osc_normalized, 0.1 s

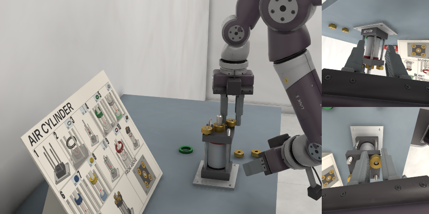R 463 -46 143, -1 1 -100, -94 -33 1, 25. L 367 73 88, 66 -48 -57, 59 81 0, 42. Base. Camera 173 1162 633, 34 -87 -35, -93 -37 1

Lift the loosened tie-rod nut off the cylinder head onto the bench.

[-0.010, 0.003, 0.000, 0.006, 0.000, -0.309, 0.26, 0.000, 0.000, 0.000, 0.000, 0.000, 0.000, 0.11, 0.000, 0.000, 0.000]
